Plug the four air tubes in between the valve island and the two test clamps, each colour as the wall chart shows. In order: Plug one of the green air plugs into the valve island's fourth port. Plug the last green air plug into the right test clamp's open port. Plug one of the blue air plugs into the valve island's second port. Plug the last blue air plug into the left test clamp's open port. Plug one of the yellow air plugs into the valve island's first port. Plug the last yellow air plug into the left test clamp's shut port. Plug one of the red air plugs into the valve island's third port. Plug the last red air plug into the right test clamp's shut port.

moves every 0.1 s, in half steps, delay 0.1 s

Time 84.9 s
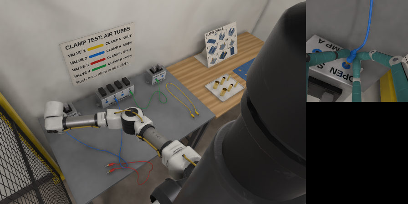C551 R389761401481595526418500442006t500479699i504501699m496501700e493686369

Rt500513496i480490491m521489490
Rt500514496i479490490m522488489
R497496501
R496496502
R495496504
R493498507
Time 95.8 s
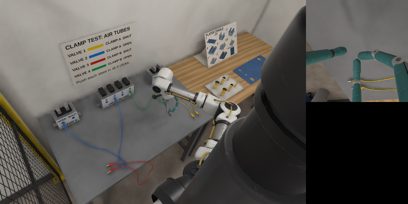C551 R552753436527596492527500596017t500471699i507505700m493504699e600677378

R631498533501566498500
R633498534501566498500
R625500531501562498500
R611500527501556498500
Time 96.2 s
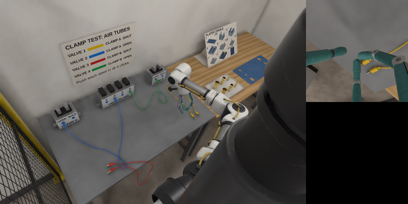C551 R575754442522596481563501578017t500471699i507505700m493504699e606675375

R580500516501542498500
R549498508501526498500
R522498500501512498500
R507496497
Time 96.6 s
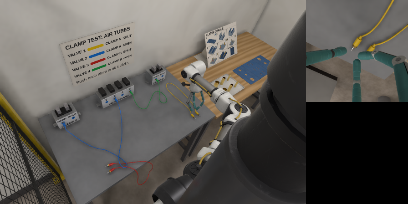C551 R590754446517596476582500557017t500471699i507505700m493504699e607674374

hold
R499496497500500500500
hold
hold
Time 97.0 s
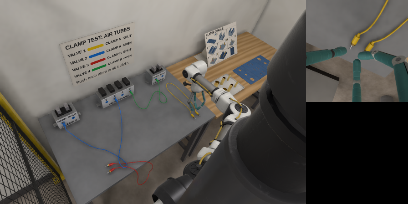C551 R592754446516595475583500556017t500471699i507505700m493504699e607674374

R498502496500498500500
R498512496
R498536496500496500500e487512506
R498558496500496500500e483518508
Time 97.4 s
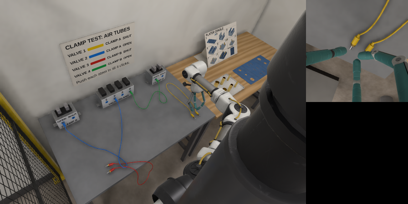C551 R591756446517595475583500556017t500471699i507505700m493504699e607674374

R498574496
R498576496
R499558497
R499536497
